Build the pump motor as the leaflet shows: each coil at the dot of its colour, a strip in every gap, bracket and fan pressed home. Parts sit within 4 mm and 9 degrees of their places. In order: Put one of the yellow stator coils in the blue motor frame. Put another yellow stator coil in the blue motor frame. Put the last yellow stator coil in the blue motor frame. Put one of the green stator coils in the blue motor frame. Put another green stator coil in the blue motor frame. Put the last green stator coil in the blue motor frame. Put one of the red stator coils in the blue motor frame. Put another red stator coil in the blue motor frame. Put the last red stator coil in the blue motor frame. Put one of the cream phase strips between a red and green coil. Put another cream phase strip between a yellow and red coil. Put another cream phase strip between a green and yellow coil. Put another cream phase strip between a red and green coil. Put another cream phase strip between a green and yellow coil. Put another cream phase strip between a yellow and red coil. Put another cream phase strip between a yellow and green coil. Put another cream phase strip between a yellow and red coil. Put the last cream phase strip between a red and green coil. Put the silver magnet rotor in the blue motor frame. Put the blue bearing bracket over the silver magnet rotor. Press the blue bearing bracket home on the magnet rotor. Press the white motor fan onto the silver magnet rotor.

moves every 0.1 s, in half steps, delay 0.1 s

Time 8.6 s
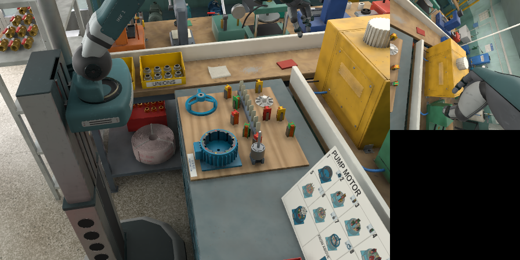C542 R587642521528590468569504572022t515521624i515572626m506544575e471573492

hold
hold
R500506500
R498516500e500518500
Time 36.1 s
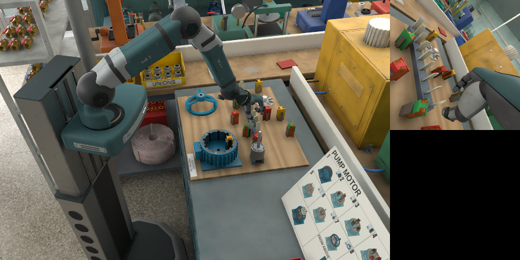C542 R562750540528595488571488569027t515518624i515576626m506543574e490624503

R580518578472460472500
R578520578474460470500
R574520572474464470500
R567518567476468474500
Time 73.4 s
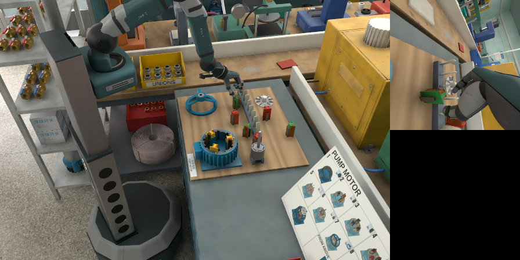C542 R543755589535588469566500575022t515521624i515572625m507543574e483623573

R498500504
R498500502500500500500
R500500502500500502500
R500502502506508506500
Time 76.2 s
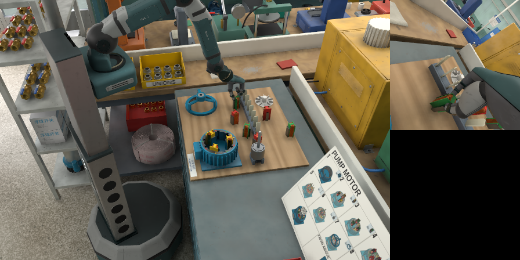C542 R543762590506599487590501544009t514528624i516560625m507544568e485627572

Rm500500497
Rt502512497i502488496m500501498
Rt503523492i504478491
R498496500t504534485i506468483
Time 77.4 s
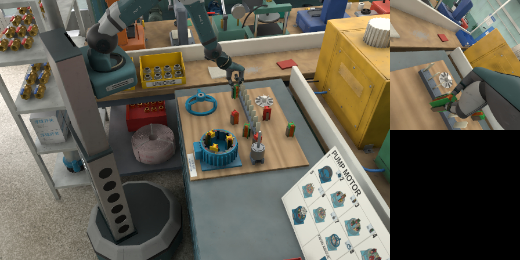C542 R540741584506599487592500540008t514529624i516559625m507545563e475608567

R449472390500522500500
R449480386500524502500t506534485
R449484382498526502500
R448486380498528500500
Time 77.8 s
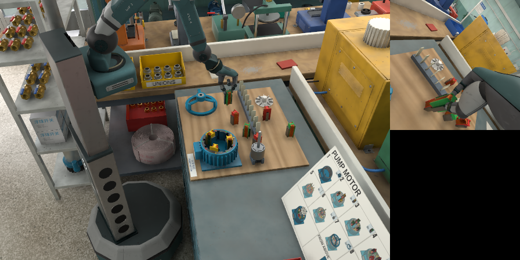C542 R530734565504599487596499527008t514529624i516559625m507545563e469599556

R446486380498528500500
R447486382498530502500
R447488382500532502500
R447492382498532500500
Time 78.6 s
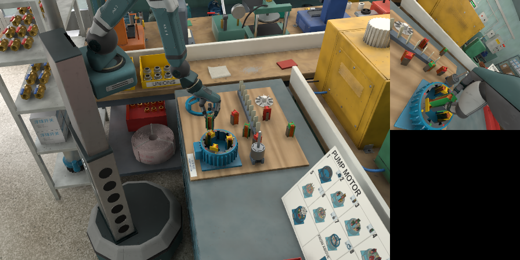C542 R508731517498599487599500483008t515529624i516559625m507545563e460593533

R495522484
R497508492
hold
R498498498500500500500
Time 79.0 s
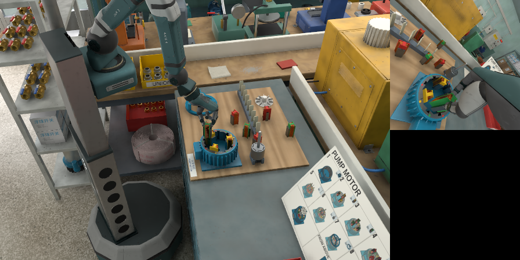C542 R506736512497599486598500479008t515529624i516559625m507545563e463597529

R500500500
R500510500
R498520500498498500500
R498524500
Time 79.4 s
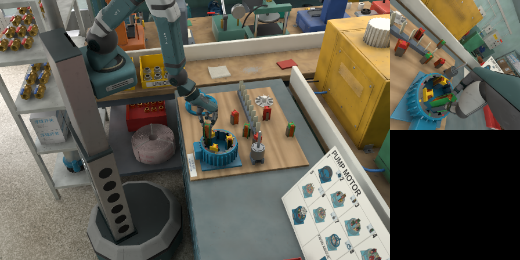C542 R506737512497599486598500479008t515529624i516559625m507545563e463598528

R498524500498498500500
R500522500
R500518500
R498514502
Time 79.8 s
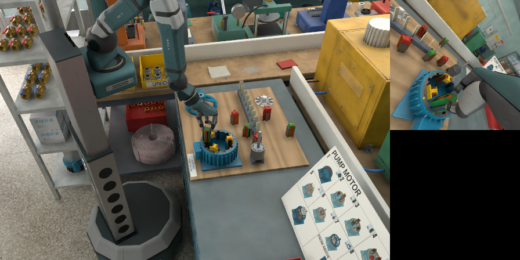C542 R505742512497599485598500481008t515529624i516559625m507545563e467602527

hold
hold
hold
R496498502
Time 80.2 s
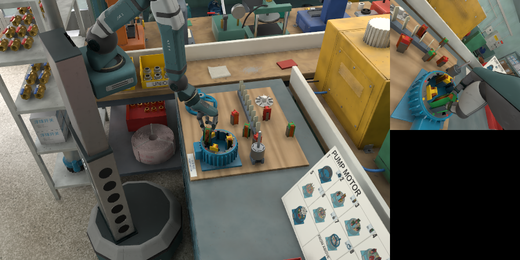C542 R506742512498599484598499481007t514531623i515561625m507545563e468603527

R496486502
R498478500
R498474500
R498482500
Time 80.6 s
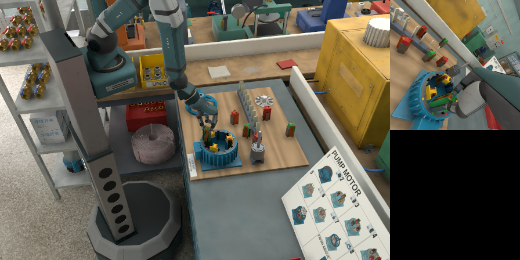C542 R506740512497599485598500481007t515530624i516560625m507545563e465600527

R500492500
hold
hold
R502494504498498498500
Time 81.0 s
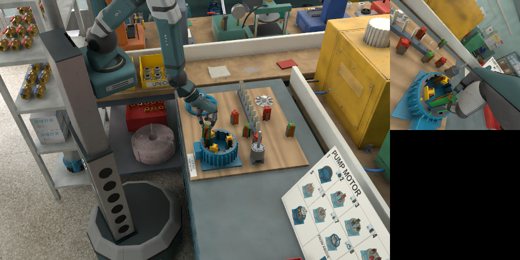C542 R505738512497599485598500481007t515530624i516560625m507545563e464599528

R502492506498498494500
R500506504498498494500
R500520502
R500518500
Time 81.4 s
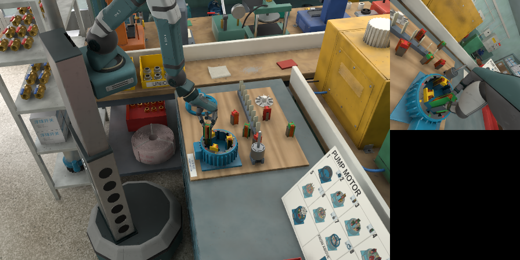C542 R506738513500599483598497482007t515530624i516560625m507545563e465599528

hold
hold
hold
R500506500
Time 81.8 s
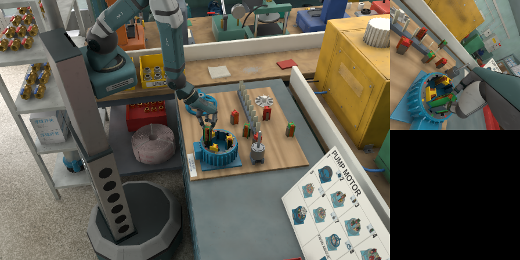C542 R506740513500599483598497482007t515530624i516560625m507545563e467601528

R498514500498498500500
R498516500
R498514502
hold
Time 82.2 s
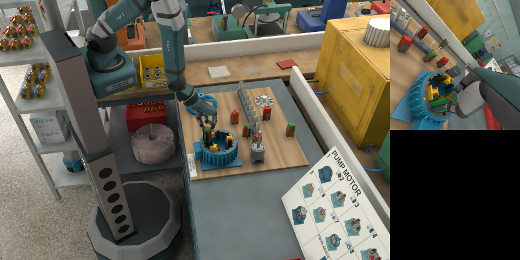C542 R506743513501598482599496483007t515530624i516560625m507545563e468604527

R500500500
hold
hold
R500524500
R500546500500500498500
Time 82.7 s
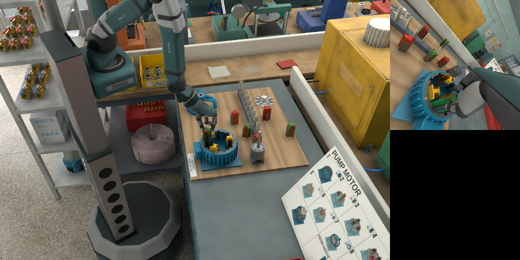C542 R506744513501598482599496483007t515530624i516560625m507545563e469605527

R500550500
R500540500498498498500t503525490i505474488
R498522500t501509498i502491497
R500506500500500500500t500499500i500501500
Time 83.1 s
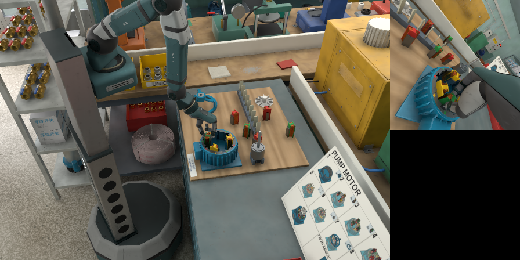C542 R506753513501598481599495484007t515530624i516560625m507545563e476614524

R500500500t500497500i499503500
Rt500496500i499505500
Rt500494500i500508500m500498503
Rt500496500m500497505
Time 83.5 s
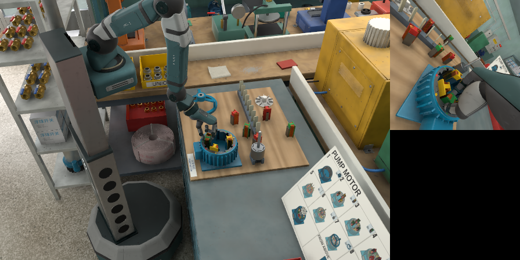C542 R506754513502598481599495484013t515527624i515564626m507545563e476615524

Rt500499501i500503500m499499507
Rm499500506
Rt500501500m500501506
Rm500501504
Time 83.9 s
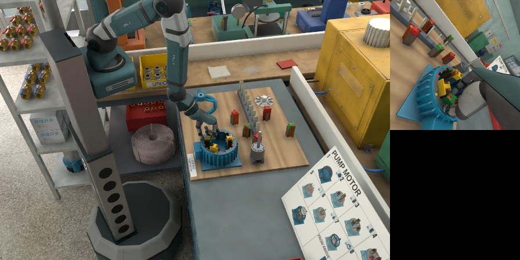C542 R506754513502598481599495484018t515524625i515570626m506543570e476615524

hold
hold
R500476500
R506454504502500500500
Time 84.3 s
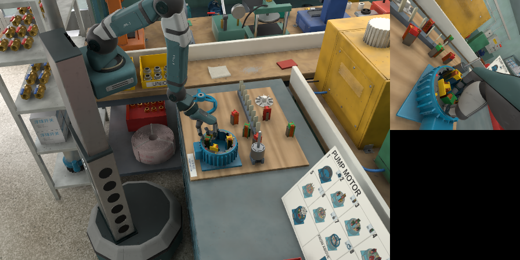C542 R506754513501598481599495484017t515524624i515570626m506543574e476615524

R527456514508504497500
R550474526516510495500t500496500i500503500
R579498540523516492500
R598514548529520492500
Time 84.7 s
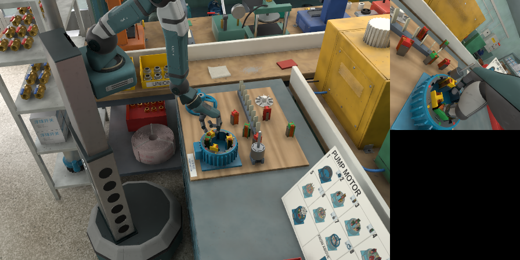C542 R511746516503599487598495480019t515523624i515570626m506544574e473608528

R605524554531522491500t500499500
R605526556533524491500
R601528554531524491500
R592526551530522494500
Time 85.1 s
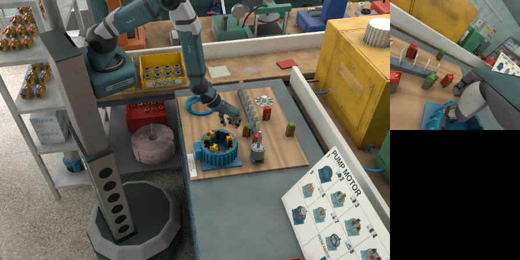C542 R533751527508599509593496463023t515520624i515573626m506544574e480615535

R571520540522518494500
R548512528516512495500
R523506514508506497500
hold
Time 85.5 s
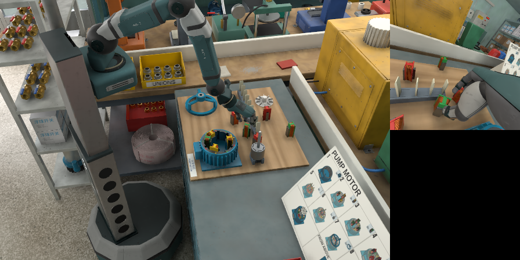C542 R548755536513596524588500452023t515520624i515573626m506544574e485623539

hold
R500500500
R500502502
R498516502
R498528504
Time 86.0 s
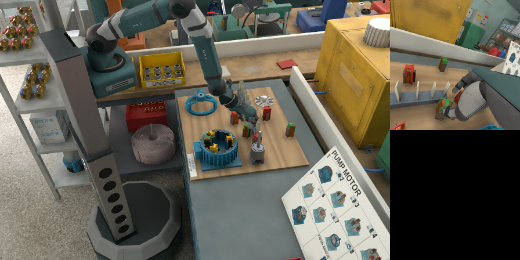C542 R550755537515596525587500450023t515520624i515573626m506544574e485624540

R500532502
R500528502t500505500i500494500
R498516500
Rt500505500i500494500
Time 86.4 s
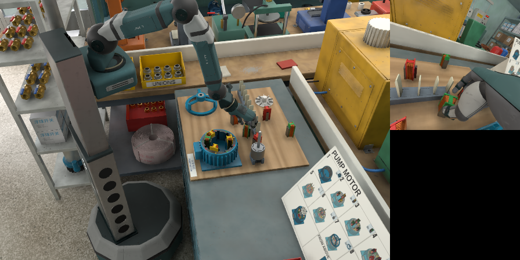C542 R550762538515596526587500450021t515521624i515572626m506544574e488629540

Rt500504500i500494499
Rt500503500i500494500
Rt500504500i500495500
Rt500499500i500495500
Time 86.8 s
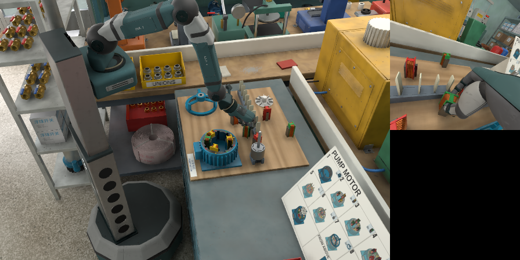C542 R550762537515596526587500450012t515527624i515564625m506544574e488630540

Rt500501500i500497499
Rt500506499i501494498m500500499
Rt501511497i502492497m500500497
R500500500502502498500
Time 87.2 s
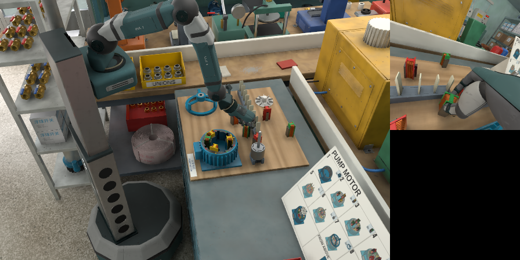C542 R550762537515596526587500450011t515527625i515561625m506544574e488630540

R500500498509514493500i501491498m500500497
R498500496519526486500m500500497
R494502496526534480500i501490497m500500497
R492504497532536473500m500500497
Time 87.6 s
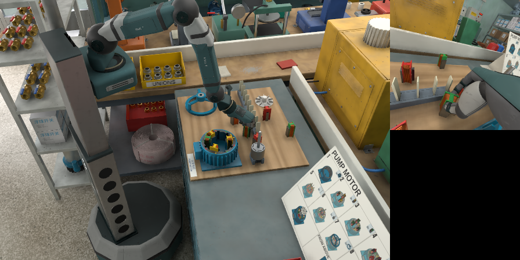C542 R550762537522593531582500442009t515528624i516561626m506544570e488631539

R490504499532534469500
R492506499532530467500m500500497
R492506497530526468500
R492506499524520470500
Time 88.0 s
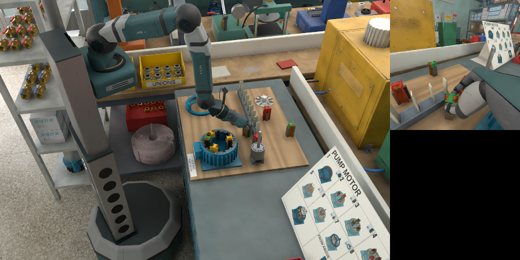C542 R549762537546579541567500425009t515528624i516560625m506544567e490638538

R496504498513510481500m500500497
hold
R500500500
R498500500500500500500
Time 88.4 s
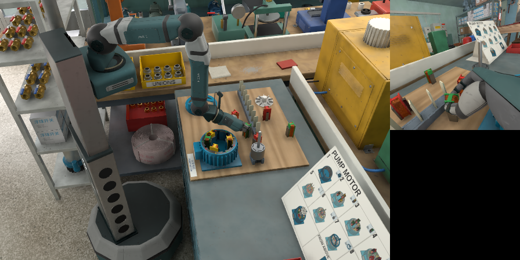C542 R549763537564563544557500418009t515528624i516560625m507544563e492644537

Rt502513497i502488496m500501500
R500500500t503524493i504478491m500501501
R500496502t504535486i506468484
R500472500i505467483
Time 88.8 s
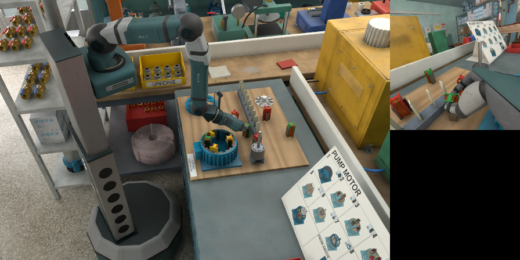C542 R549763537564563544557500418009t516529624i517560625m507545563e492644537

R500444500i504466482
R500422498t506534485m500500499
R495410492500502500500
R478412472502508500500
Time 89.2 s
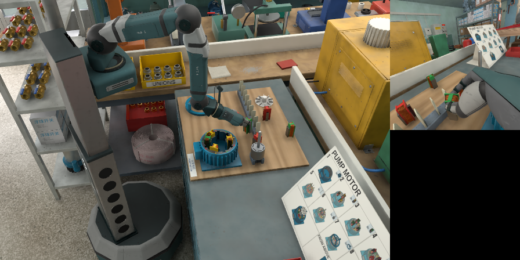C542 R549753537564563544557500418008t514530624i516560625m507545564e489634538

R456424445502514500500
R438444423500520500500
R429460409500522502500
R424472404500526502500
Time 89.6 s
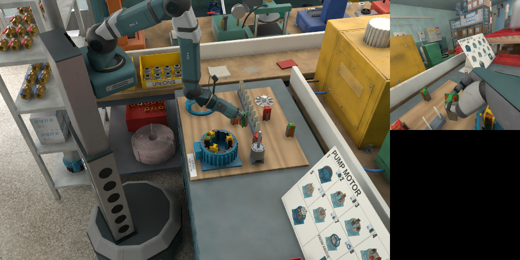C542 R540737526567563538549500413008t515530624i516560625m507545563e481618532

R424478402500528502500
R426490408500526502500
R435502419500524500500
R457518443500516500500
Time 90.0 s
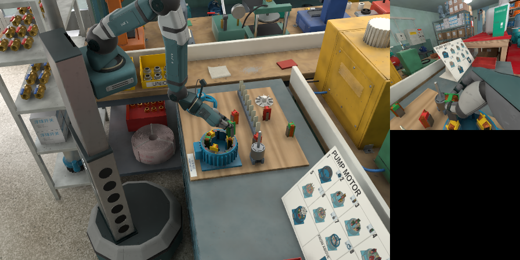C542 R525732506572564525532502405008t515530624i516560625m507545563e473612520

R477530468500510500500
R491522487
hold
R498500498
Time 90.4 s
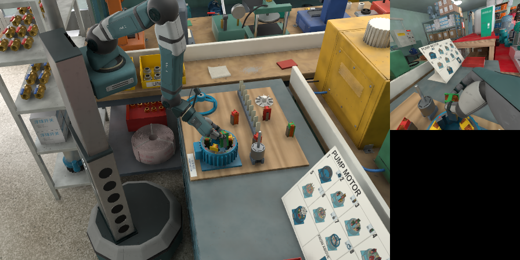C542 R519736498574564519524502403008t515530624i516560625m507545563e473617514

hold
hold
R496502498506504500500
R494506496512508499500
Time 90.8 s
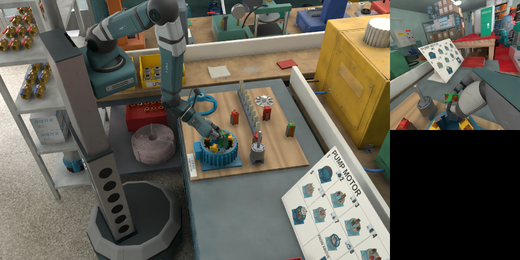C542 R519737497574564519524502403008t515530624i516560625m507545563e473617514

R494516498510506499500
R498524500t507535484i506467483
R500518500
hold
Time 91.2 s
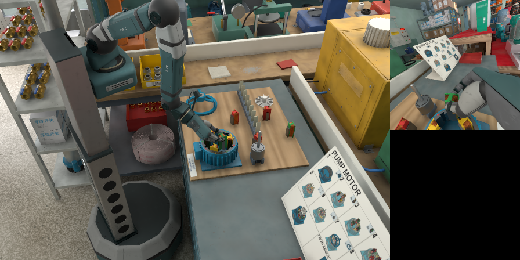C542 R518740497575563520520507402008t515530624i516560625m507545563e474620513

R498500500
hold
hold
hold
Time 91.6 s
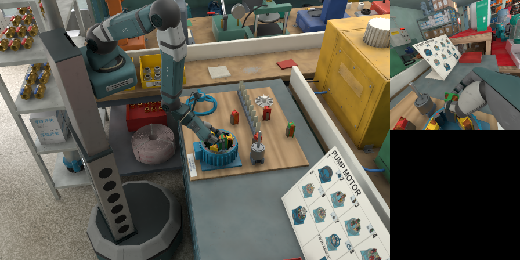C542 R518741497575563520520507402007t518530624i516560625m507545563e474621512

R500500502492496501500t503534485
R500500502484492501500
R500500502488492501500
hold
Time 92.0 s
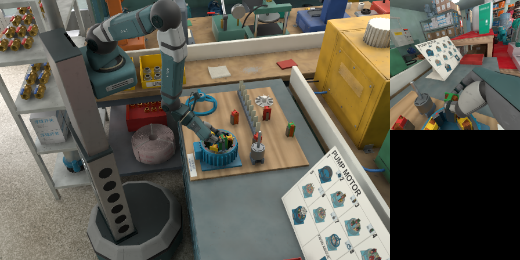C542 R518741497574564519523502403008t518530624i516560625m507545563e475622512

hold
hold
hold
R500504502498498500500
R502510502494496500500
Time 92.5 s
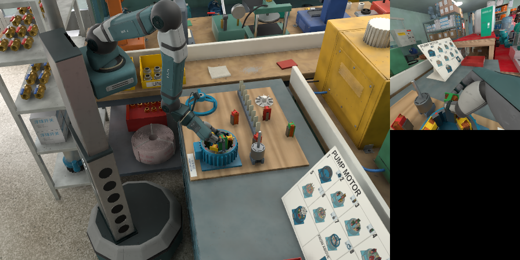C542 R518741497574565519524500403008t518530624i516560625m507545563e475622512

R502514502
R500514502
R500508500
Rt502534485
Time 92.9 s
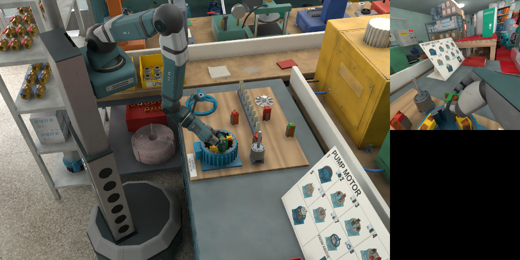C542 R518744498574565518526498403008t518530624i516560625m507545563e476625512

hold
hold
R502524502498498502500
R504548502496496502500
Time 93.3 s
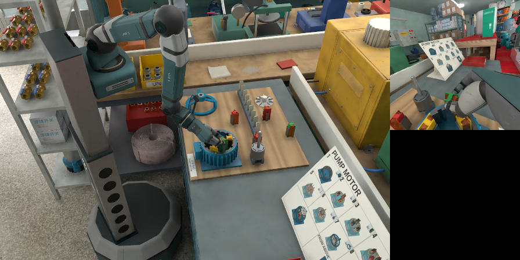C542 R518745498574565518526498403008t517530624i516560625m507545563e476626512

R504552502496496502500
R502542500496498502500t501526490i505474488
R500522500498498502500t500509497i502491497
R500506500t500499500i500501500
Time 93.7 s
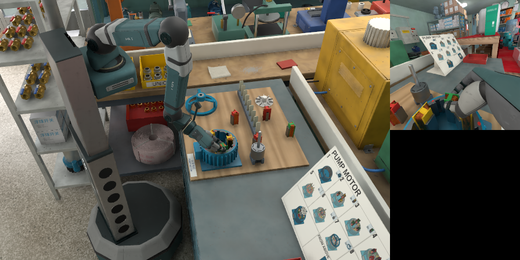C542 R519755498572567518528496404008t517530624i516560625m507545563e480636510

Rt500498500i500504500
Rt499496500i499505500
Rt498495500i499508500m500498503
Rm500497505
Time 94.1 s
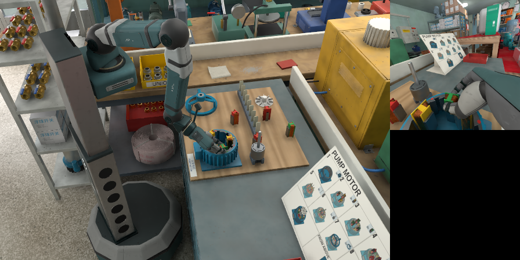C542 R519756498571568518529496404013t517526624i516563625m507545563e480636510

Rt498499500i500503500m500499508
Rt499501500m500501507
Rm500501505
hold
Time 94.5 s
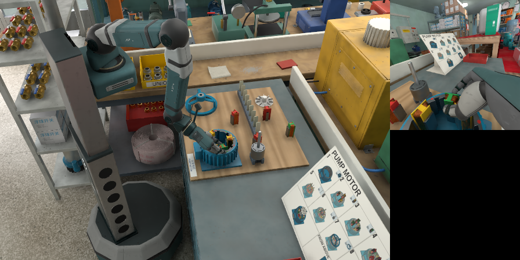C542 R519756498571568518529496404018t515523624i515569625m507543570e480636510

Rm500500502
hold
R500496500
R500474500
R506450502498498502500
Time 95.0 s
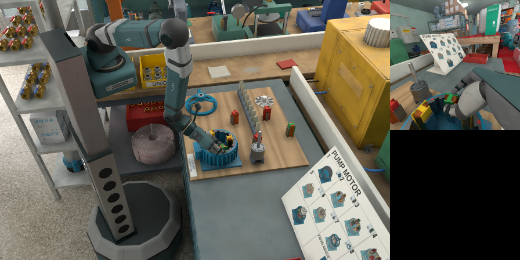C542 R519755498571568518529496404017t515524624i515569625m507543574e480636510

R527438512492488507500
R554438524485476515500t500497500i500503500
R583450536476464524500
R604464546470454528500
